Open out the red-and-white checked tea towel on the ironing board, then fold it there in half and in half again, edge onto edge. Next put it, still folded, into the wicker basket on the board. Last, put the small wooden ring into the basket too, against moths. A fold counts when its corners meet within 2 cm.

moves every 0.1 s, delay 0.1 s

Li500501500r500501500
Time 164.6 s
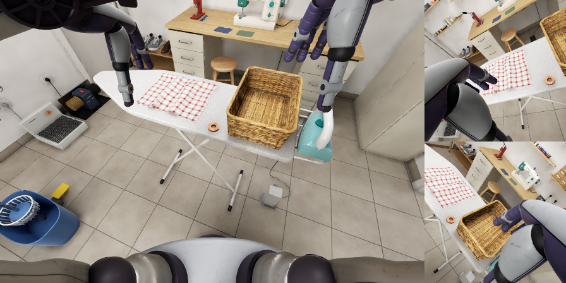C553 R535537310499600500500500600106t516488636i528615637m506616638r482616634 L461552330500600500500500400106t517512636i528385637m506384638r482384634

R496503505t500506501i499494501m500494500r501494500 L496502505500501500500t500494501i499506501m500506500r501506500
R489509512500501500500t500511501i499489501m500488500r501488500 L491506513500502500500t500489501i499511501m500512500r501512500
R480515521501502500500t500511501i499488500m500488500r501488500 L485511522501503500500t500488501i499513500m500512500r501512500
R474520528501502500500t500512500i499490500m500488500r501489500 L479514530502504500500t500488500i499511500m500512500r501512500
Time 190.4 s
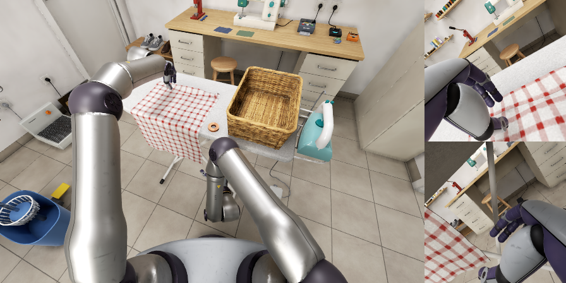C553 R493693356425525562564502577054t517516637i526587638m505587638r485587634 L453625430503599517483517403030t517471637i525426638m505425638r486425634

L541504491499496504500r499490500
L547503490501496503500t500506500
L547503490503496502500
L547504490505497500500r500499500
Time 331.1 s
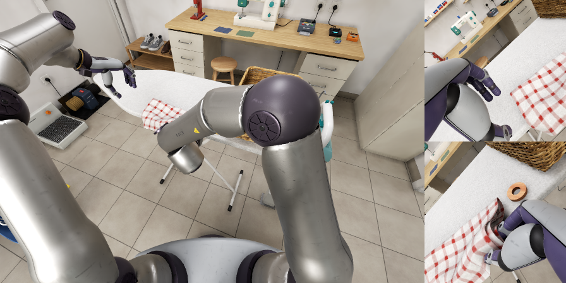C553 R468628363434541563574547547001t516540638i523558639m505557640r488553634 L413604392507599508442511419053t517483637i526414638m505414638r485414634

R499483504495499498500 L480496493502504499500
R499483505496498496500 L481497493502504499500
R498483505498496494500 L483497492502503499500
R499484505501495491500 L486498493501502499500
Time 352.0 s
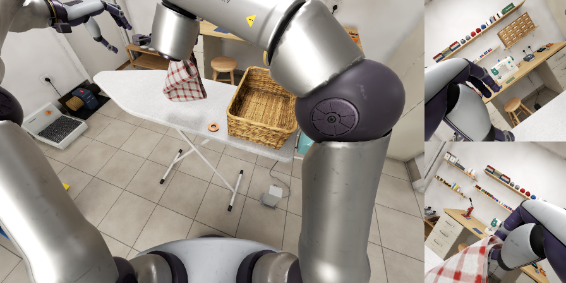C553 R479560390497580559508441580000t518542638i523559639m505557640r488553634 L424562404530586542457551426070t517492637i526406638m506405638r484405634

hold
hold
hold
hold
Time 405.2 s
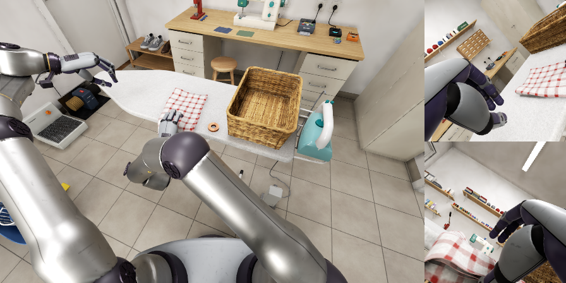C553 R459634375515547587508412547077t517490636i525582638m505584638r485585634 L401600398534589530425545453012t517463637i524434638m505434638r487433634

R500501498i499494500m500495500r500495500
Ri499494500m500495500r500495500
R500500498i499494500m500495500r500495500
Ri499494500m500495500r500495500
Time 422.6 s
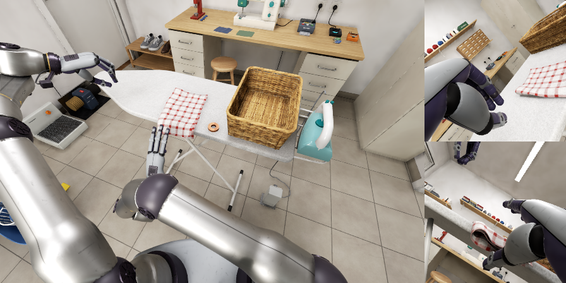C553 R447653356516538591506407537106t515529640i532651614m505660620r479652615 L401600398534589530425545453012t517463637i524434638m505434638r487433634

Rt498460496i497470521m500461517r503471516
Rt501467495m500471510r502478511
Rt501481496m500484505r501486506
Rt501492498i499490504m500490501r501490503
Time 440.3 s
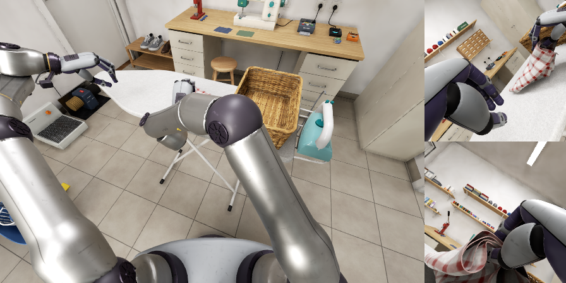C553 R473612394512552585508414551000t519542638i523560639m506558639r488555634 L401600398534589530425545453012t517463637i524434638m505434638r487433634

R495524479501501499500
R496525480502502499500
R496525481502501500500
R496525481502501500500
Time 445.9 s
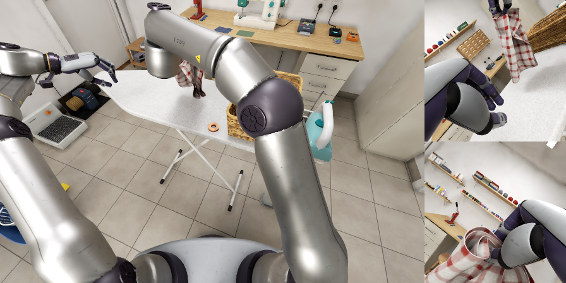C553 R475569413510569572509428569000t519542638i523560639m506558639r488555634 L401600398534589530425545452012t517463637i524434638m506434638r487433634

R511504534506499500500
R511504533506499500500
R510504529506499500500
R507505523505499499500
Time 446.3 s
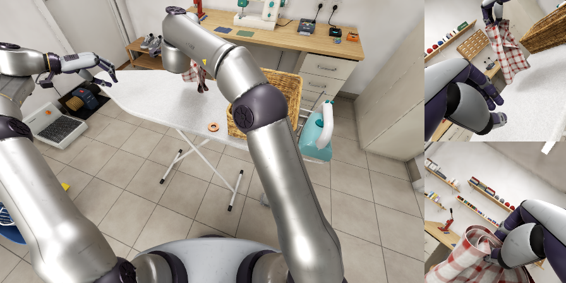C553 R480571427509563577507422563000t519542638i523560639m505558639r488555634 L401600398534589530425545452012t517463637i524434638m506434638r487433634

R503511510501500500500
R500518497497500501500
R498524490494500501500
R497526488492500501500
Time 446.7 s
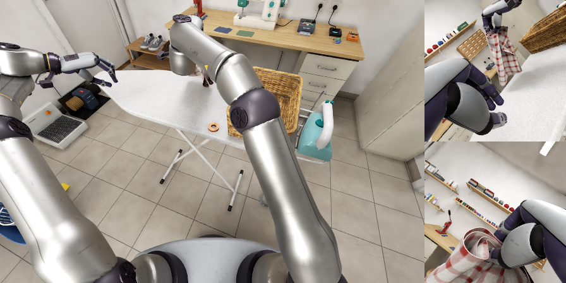C553 R481577430509564577507423563000t519542638i523560639m506558639r488555634 L401600398534589530425545453012t517463637i524434638m505434638r487433634

R497524486491500501500
R497520485490500501500
R497518485489500501500
R497518486489500501500
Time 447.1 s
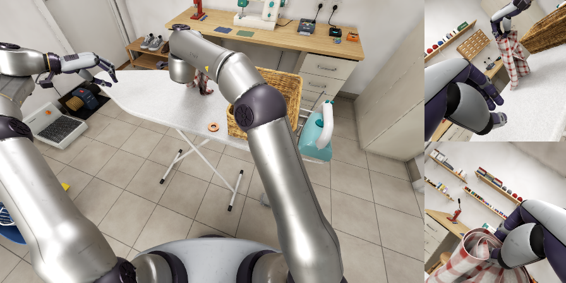C553 R480587424508573567508432573000t519542638i523560639m505558639r488555634 L401600398534589530425545453012t517463637i524434638m505434638r487433634

R498516486489500501500
R497515486489500501500
R497515486489500501500
R497515487490500501500
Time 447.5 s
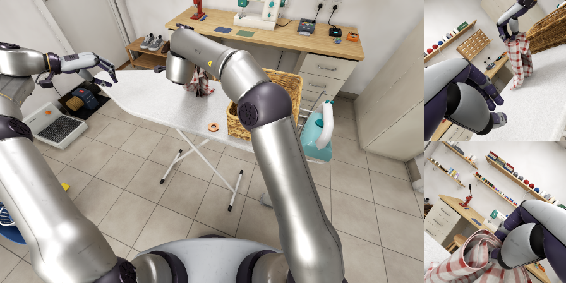C553 R478594417507583555510445583000t519542638i523560639m505558639r488555634 L401600398534589530425545453012t517463637i524434638m506434638r487433634

R498514487490500501500
R498514486489500501500
R498514486489500502500
R497514487490500502500
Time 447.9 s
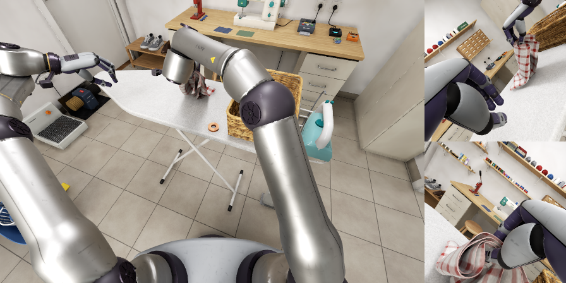C553 R477601411505591542510458590000t519542638i523560639m505557639r488555634 L401600398534589530425545453012t517463637i524434638m506434638r487433634

R498513488490500501500
R498511489491500501500
R499506494
R500502498
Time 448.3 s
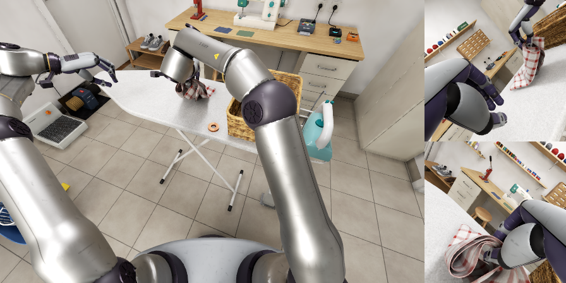C553 R476606405503595530511470595000t519542638i523560639m506557639r488555634 L401600398534589530425545453012t517463637i524434638m506434638r487433634

hold
R500500500
R500500500499500500500
hold
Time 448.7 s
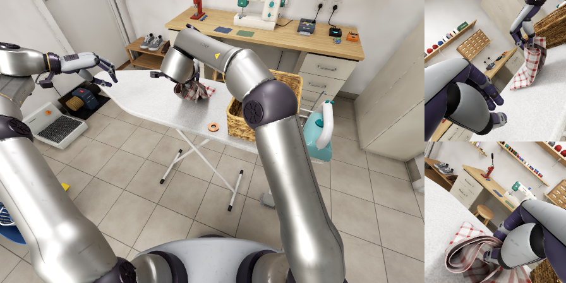C553 R476607405503596529511471595000t519542638i523560639m506557639r488555634 L401600398534589530425545453012t517463637i524434638m506434638r487433634

R500500500
hold
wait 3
R500503499498501500500
R499506498495501500500
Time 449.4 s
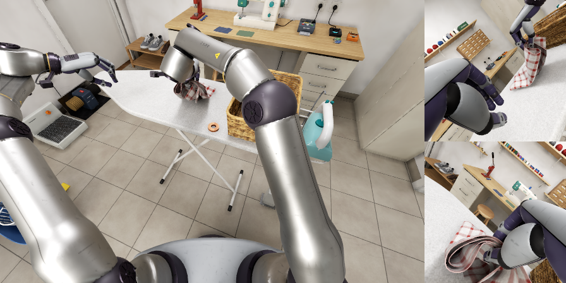C553 R476607405503596528512472595000t519542638i523560639m505557639r488555634 L401600398534589530425545453012t517463637i524434638m506434638r487433634

R499508498493501500500
R499509498493502501500
R499508498493502501500
R499508498493501501500
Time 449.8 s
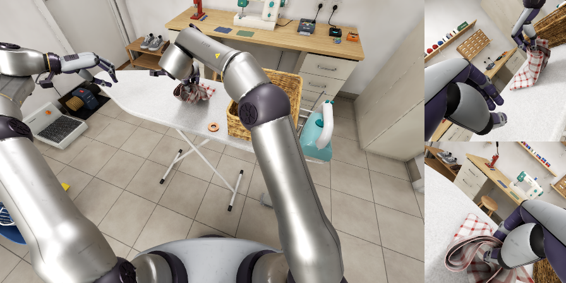C553 R476611403503598518514482597000t519542638i523560639m506557639r488555634 L401600398534589530425545453012t517463637i524434638m505434638r487433634

R499508498493500501500
R499508498494500501500
R499509497494501501500
R499510497494501501500
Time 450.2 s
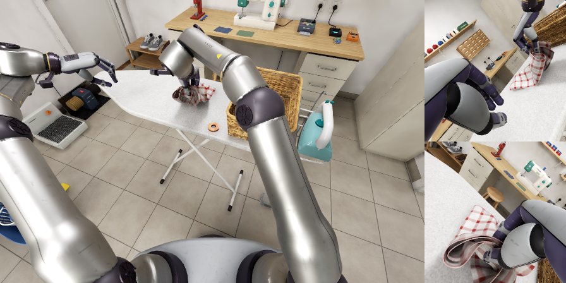C553 R475615402502600508515491599000t519542638i523560639m506557639r488555634 L401600398534589530425545453012t517463637i524434638m506434638r487433634

R499510497494501501500
R498511496494500501500
R498512496494500501500
R499511496494501501500
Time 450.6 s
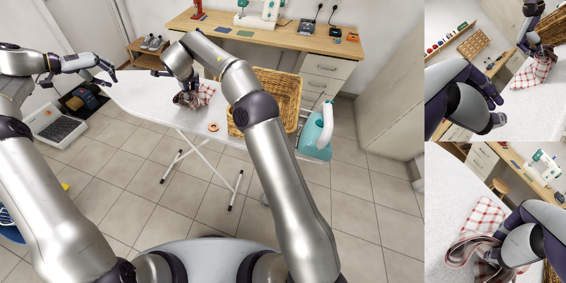C553 R474619400500600500515500599000t519542638i523560639m505557639r488555634 L401600398534589530425545453012t517463637i524434638m505434638r487433634

R499511497495501501500
R499511497495501501500
R499507498
hold
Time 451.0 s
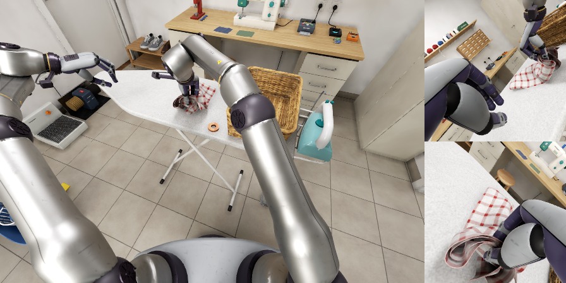C553 R474623398499600493517507598000t519542638i523560639m506557639r488555634 L401600398534589530425545453012t517463637i524434638m506434638r487433634

hold
hold
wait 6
R500498498503501498500
R499495496506502497500
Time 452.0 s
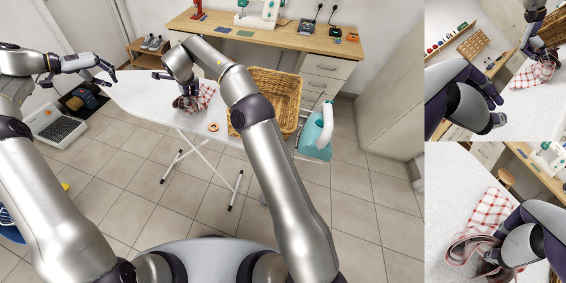C553 R474623398500600495517505598000t519542638i523560639m505557639r488555634 L401600398534589530425545453012t517463637i524434638m505434638r487433634

R497492495509503497500
R498492495511503496500
R497493494511501496500
R498493493511500497500
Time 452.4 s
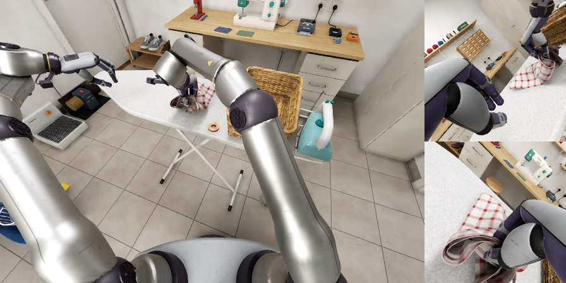C553 R473620397505599510520489597000t519542638i523560639m505557639r488555634 L401600398534589530425545453012t517463637i524434638m505434638r487433634

R498493493512500498500
R498492494512499498500
R498492494511498499500
R498493493511498499500
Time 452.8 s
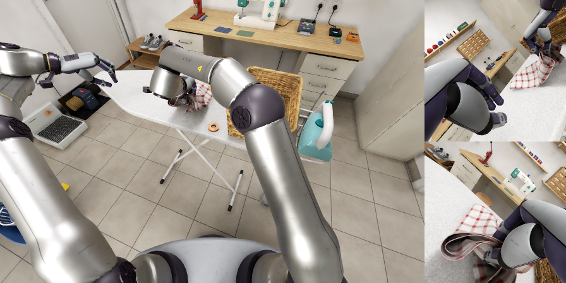C553 R472617395507596527518472594000t519542638i523560639m505558639r488555634 L401600398534589530425545453012t517463637i524434638m506434638r487433634

R498496492511499498500
R497498491511501498500
R497501490511503497500
R496503489511504496500
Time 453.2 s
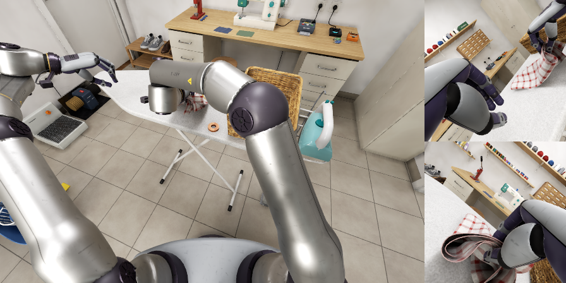C553 R471615392510590543518456588000t519542638i523560639m506558639r488555634 L401600398534589530425545453012t517463637i524434638m505434638r487433634

R496504490511504496500
R496504490511503497500
R496505490511502497500
R497504490511501497500
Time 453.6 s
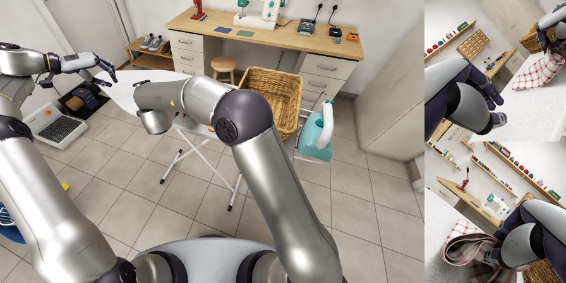C553 R470617388517581556519441579000t519542638i523560639m505558639r488555634 L401600398534589530425545453012t517463637i524434638m506434638r487433634

R498504490512500497500
R497504490512499497500
R497505491512498498500
R497505491511497498500
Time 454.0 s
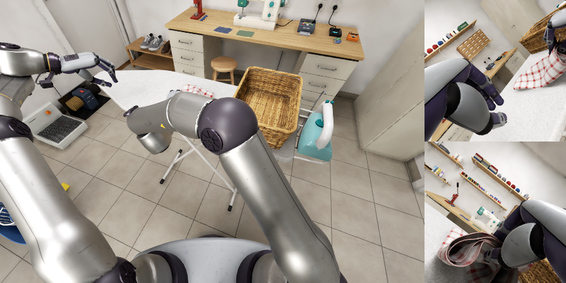C553 R469618384518569570516428567000t519543638i523561639m505558639r488555634 L401600398534589530425545453012t517463637i524434638m506434638r487433634

R497507491510497498500
R498509492510498499500
R498512494509500499500
R499513494508501498500
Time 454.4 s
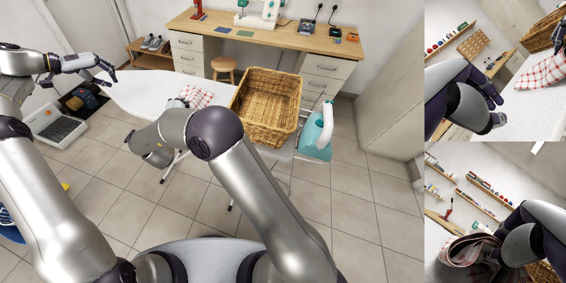C553 R468621381517558580512418557000t519543638i523561639m505558639r488555634 L401600398534589530425545453012t517463637i524434638m506434638r487433634

R499514495507501498500
R499515495507500498500
R498514495507500499500
R499512496506500499500
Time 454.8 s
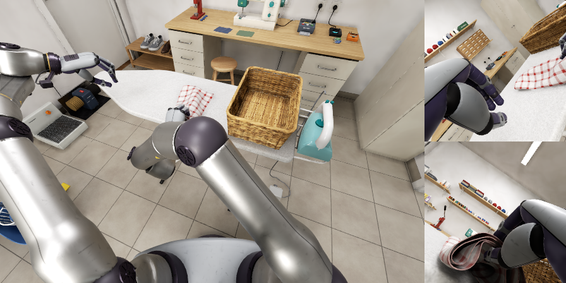C553 R467627379519549585510413547000t519543638i523561639m505558639r488555634 L401600398534589530425545453012t517463637i524434638m505434638r487433634

R500507498504500499500
R500503499
hold
hold
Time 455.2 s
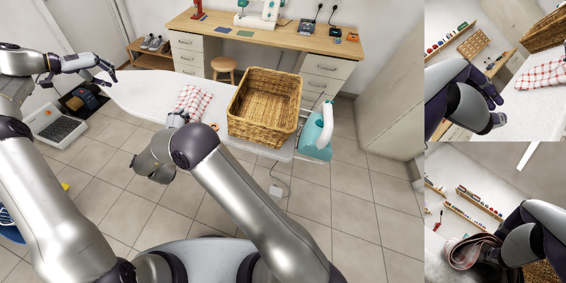C553 R467628378519545587509411544000t519543638i523561639m506558639r488555634 L401600398534589530425545453012t517463637i524434638m506434638r487433634

hold
Rt504545476i498471486
Rt502533484i498480491m500492494r500503500
Rt499509495i500500498m500504498r499512500
Rt498491499i501512500m500513499r499514499
Rt498487499i501513499m500513499r499509499
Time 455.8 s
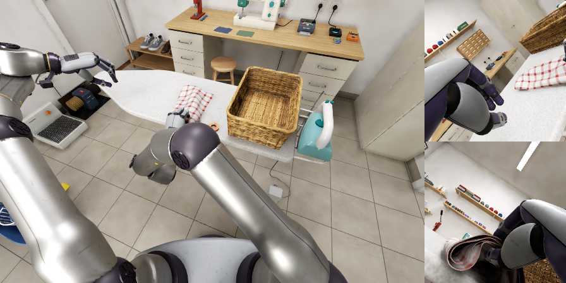C553 R467628378519545587509411544004t518543636i524565639m505564638r487565634 L401600398534589530425545453012t517463637i524434638m505434638r487433634

Rt498485500i501509499m500510500r499507500
Rt499493500i500502499m500503500
Rt500499500r500503500
R501500501i500498500m500499500
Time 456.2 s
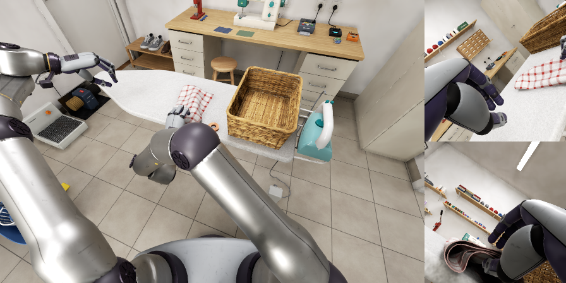C553 R467628378519545587509411544026t516530637i524573638m505573638r486572634 L401600398534589530425545453012t517463637i524434638m506434638r487433634

R505500502i500499500
R510500502
R513501500
R515501498
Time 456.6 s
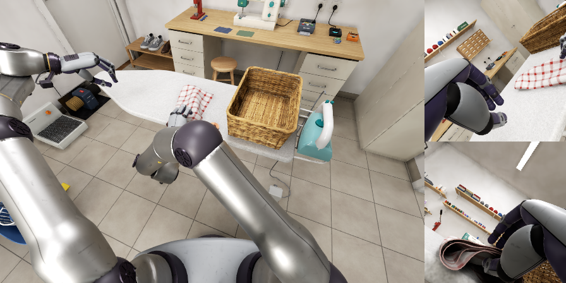C553 R471629379519545587509411544024t517531637i524572638m506572637r486572634 L401600398534589530425545453012t517463637i524434638m505434638r487433634

R516500497
R516500498
R515501498
R513501497
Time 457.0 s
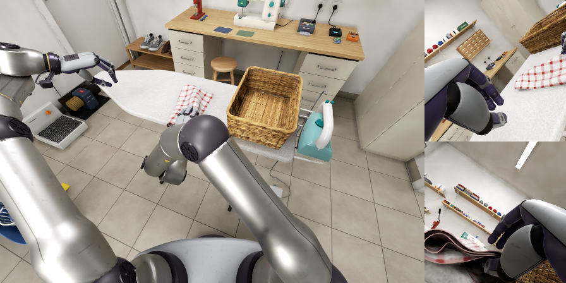C553 R478629378519545587509411544024t517531637i524572638m506572637r486572634 L401600398534589530425545453012t517463637i524434638m505434638r487433634

R508500498
hold
hold
hold
Ri500499500r500499500 L503505495500501497500
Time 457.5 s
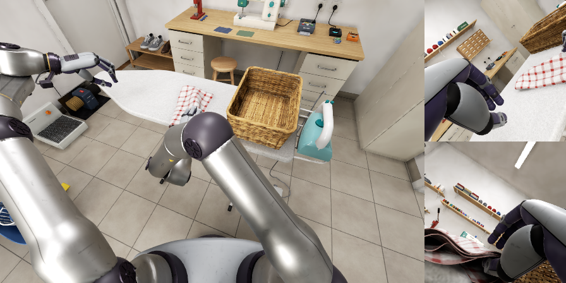C553 R480629377519545587509411544024t517531637i524572638m505572637r486572634 L401600398534589530425545453012t517463637i524434638m505434638r487433634

Rt500504500i500495500m500496500r500495500 L505510489500503493500t500506500i501494500m500494500r499494500
L507513484500503490500t500511500i501489500m500489500r499489500
Rt500504500i500495500m500496500r500495500 L509516482500502488500t500516500i501485500m500485500r499489500
Rt500504500i500495500m500496500r500495500 L511517480500501487500t500517500i502483500m500483500r499487500
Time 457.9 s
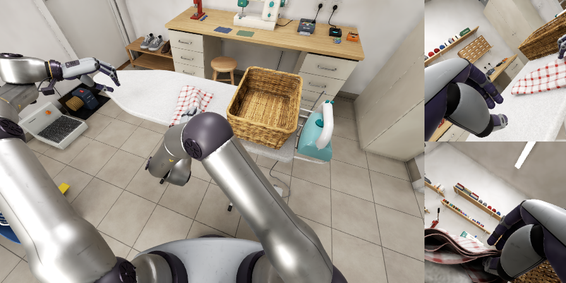C553 R480629377519545587509411544017t517534637i524567638m506569637r487568634 L404604393545584529429554455028t517471637i524426638m505426638r486425634

Ri500495500m500496500r500495500 L511518479500500487500t500514500i501487500m500487500r499486500
Rt500504500i500495500m500496500r500495500 L511519478500499487500
Rt499504500i500495500m500496500r500495500 L512520478500497487500
Rt499504500i500495500m500496500r500495500 L512519477500496488500
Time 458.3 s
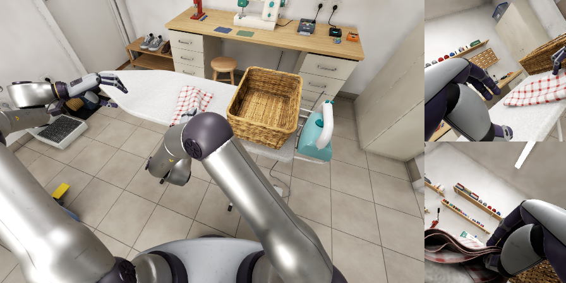C553 R480629377519545587509411544008t517538637i523561638m506564637r487562634 L410611384561574530441567455059t517486637i526411638m506410638r485410634

Rt500504500i499494500m500496500r500495500 L513519477500495488500
Rt500505500i499494499m500496500r500495500 L516521477500495489500
Rt500506499i499493498m500495500r500495500 L519522477500495490500
Rt500503499m500495500 L523522480502497492500
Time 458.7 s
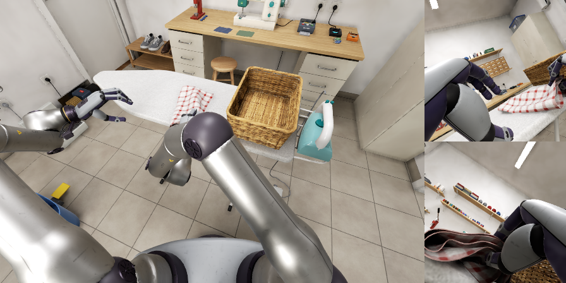C553 R480629377519545587509411544003t517539638i523558639m505559638r488556634 L416620374570562536458576451060t517487637i526411638m505410638r485410634

Ri500497499m500494500 L526521485504499494500
R498500497t500505499i500497499m500499499r500498499 L528520488505500495500
R496500494500498500500t502521494i499489496m500496497 L529520489506501496500
R495499493t504535485i498480491m500491494 L529520489506500496500
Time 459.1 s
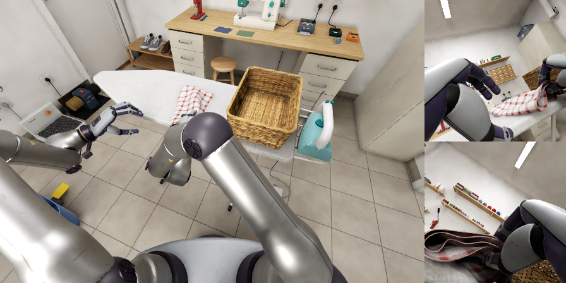C553 R479629376519545587509411544003t517538638i523558639m505557639r488554634 L428628368574552541466583455060t517487637i526411638m505410638r485410634

R496499494500498500500t505544477i498472487m500487493 L528519489505500496500
R495499493500497500500t505544477m500487492 L524516490504500497500
R496499494r501492496 L519513493503499498500
R497499496i498473487m500486492 L511508496
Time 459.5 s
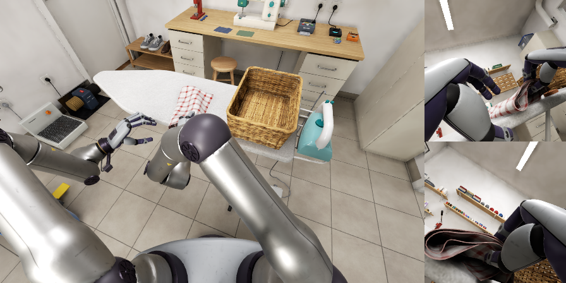C553 R477628374516545588507411545001t517540638i523557639m506557638r488556635 L439635364577545546471588461060t517487637i526411638m506410638r485410634

hold
hold
L500500500
hold
L502499501
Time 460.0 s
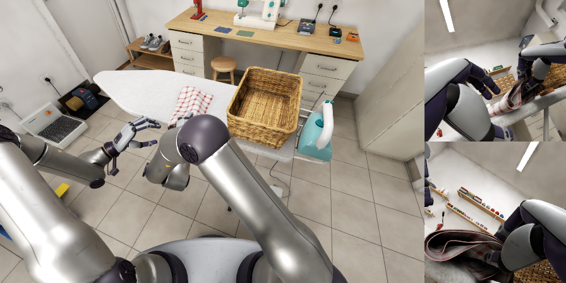C553 R476628373516545588508411545001t517540638i523557639m506557638r488555634 L441637363576545546472588462060t517487637i526411638m506410638r485410634

L509497505500500499500
L516496509
L520495511
L520495512
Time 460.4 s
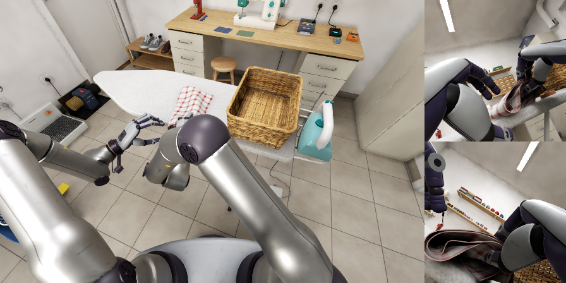C553 R476628373516545588508411545001t517540638i523557639m505557638r488554634 L447635366577544546472588462060t517487637i526411638m505410638r485410634

L518497511
L516499510
L514501510
L514501509
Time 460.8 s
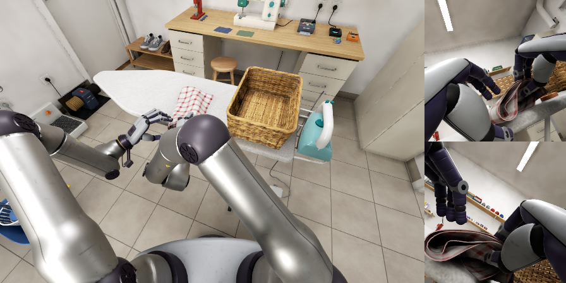C553 R476628373516545588508411545001t517540638i523557639m506557638r488554634 L454634371577544546472588462060t517487637i526411638m506410638r485410634

L513501509
L511501508
hold
hold
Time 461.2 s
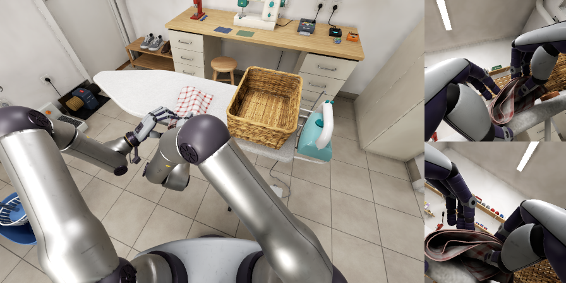C553 R476628373516545588508411545001t517540638i523557639m506557638r488554634 L459635374577544546472588462060t517487637i526411638m506410638r485410634

L500500500
hold
Lt500495500i500502500m500503500r500502500
L500498500t500492500i500505500m500506500r500505500
L500495500
